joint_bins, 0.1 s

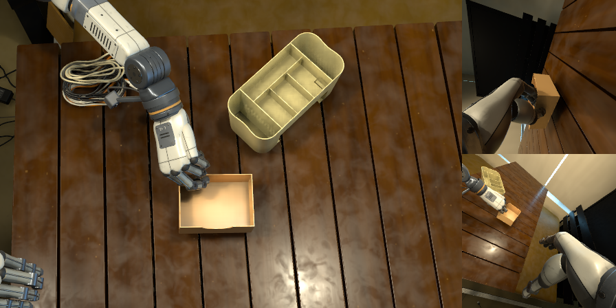R joints 99 26 -73 75 -95 76 -168, 550 -39 303, 0 0 -100, 79 62 0, 96, tips 15 -12 123, 21 106 124, 4 106 125, -13 107 122, -28 104 102. L joints 40 46 -34 70 80 -35 -72, 621 303 69, 59 20 -78, -54 81 -21, 0, tips 15 -40 124, 23 -53 125, 6 -53 125, -10 -43 56, -22 -42 51. Torso joints 605. Camera 879 44 1266, -19 26 -95, 76 65 2

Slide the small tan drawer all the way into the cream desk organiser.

128 128 128 128 128 128 128 255 128 128 128 128 128 128 128 128 128 128 128 128 128 128 128 131 124 126 126 100 132 157 0 128 128 128 128 128 128 128 128 128 128 128 128 128 128 128 128
